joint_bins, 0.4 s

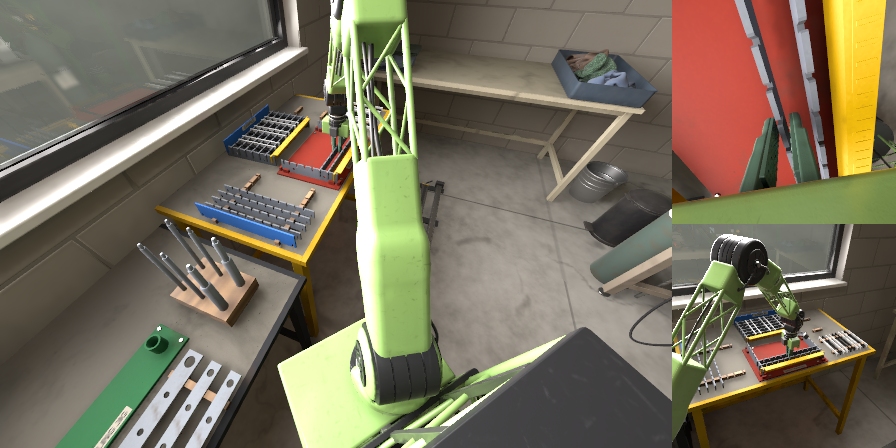R joints 19 40 100 0 40 30, 828 -265 29, 0 0 -100, -75 -66 0, 15. Torso joints 559. Base. Camera 9 159 627, 58 -30 -76, -46 -89 0

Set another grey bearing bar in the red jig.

126 121 127 128 137 123 47 128 128 128 128
